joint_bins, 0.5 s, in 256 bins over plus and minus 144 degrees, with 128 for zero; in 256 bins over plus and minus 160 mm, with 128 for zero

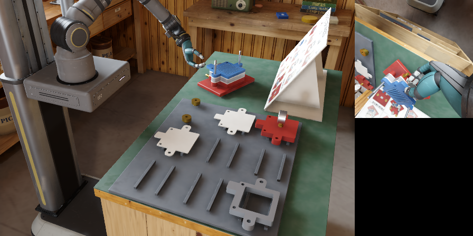R joints -71 50 -10 89 122 -58 127, 431 315 73, 91 -41 2, 1 -2 -100, 18, tips 13 24 104, 18 54 106, 3 54 105. Torso joints 579. Base. Camera 840 -933 657, -32 77 -55, 93 38 -1

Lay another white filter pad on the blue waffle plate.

127 119 127 141 119 137 126 56 128 128 128 128 128 128 128 128 128 128 128 128 128
